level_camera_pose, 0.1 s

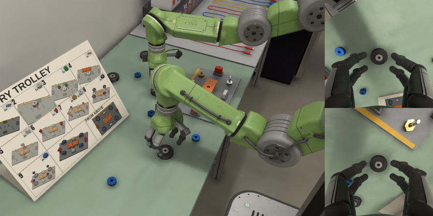R -16 732 904, 0 100 0, 11 0 -99, 54, tips 18 -35 146, 18 35 146, -18 35 146, -18 -36 147. L 16 730 599, 0 100 0, -80 0 -60, 54, tips 18 35 147, 18 -35 147, -18 -35 146, -18 35 147. Base. Camera 785, 0 69 72, 100 0 0
R496683476500600500511500401054t500500500i500500500m500500500r500500500 L504682400500600500420500440054t500500500i500500500m500500500r500500500 B500500500

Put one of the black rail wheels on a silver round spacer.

R496684476500600500511500401054t500501500m500499500 Lt500499500
